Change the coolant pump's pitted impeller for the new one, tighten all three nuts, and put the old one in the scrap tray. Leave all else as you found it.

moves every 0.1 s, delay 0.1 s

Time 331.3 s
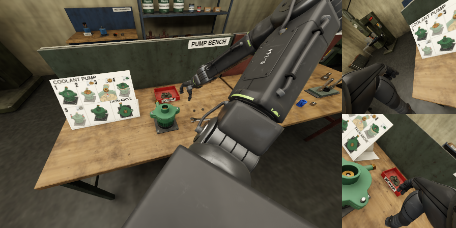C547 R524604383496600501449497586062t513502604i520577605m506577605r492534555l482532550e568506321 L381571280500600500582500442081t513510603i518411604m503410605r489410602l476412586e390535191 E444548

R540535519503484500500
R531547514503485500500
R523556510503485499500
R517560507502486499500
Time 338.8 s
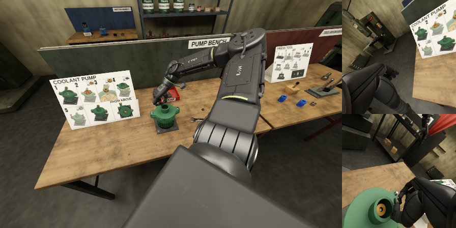C547 R483607364495600497415494447006t515525590i515551592m506538553r491536547l482535542e557531342 L381571280500600500582500442081t513510603i518411604m503410605r489410602l476412586e390535191 E444548

R474516485499482502500
R486516490499488502500
R495511496
hold
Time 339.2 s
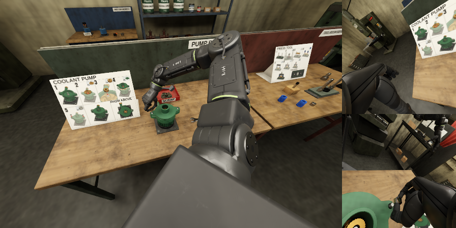C547 R473612359496600495429494429006t515525590i515551592m506538553r491536547l482535542e545533347 L381572280500600500582500442081t513510603i518411604m503410605r489410602l476412586e391535191 E444548

hold
R501499498
hold
hold
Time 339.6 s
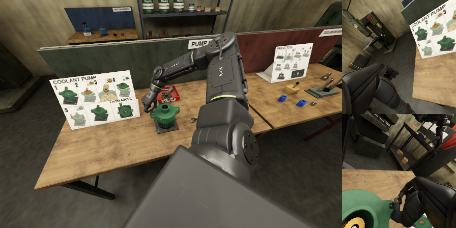C547 R472613359495600495431493428007t515525590i515551592m506538553r491536547l482535542e544534347 L381571280500600500582500442081t513510603i518411604m503410605r489410602l476412586e390535191 E444548

R500501499
R500504500
R500506500
R500507499
R500507498
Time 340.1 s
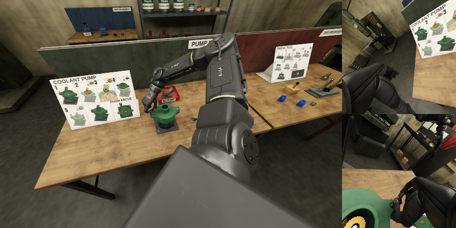C547 R472614359495600495431493428007t515525590i515551592m506538553r491536547l482535542e543535348 L381571280500600500582500442081t513510603i518411604m503410605r489410602l476412586e390535191 E444548

R501506498
R501504498
hold
hold
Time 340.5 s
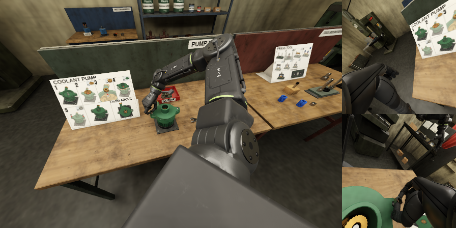C547 R472616359495600495431493428006t514526589i515551592m506538553r491536547l482535542e542535348 L381571280500600500582500442081t513510603i518411604m503410605r489410602l476412586e390535191 E444548

hold
R501499499
R501497499
R503497500500499502500
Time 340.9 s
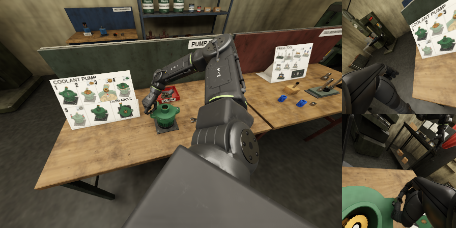C547 R472617359495600495431493428005t514527589i515551592m506538553r491536547l482535542e542535348 L381572280500600500582500442081t513510603i518411604m503410605r489410602l476412586e390535191 E444548

R504499501500500504500
R503501500t500507497
R502503499500500502500
hold
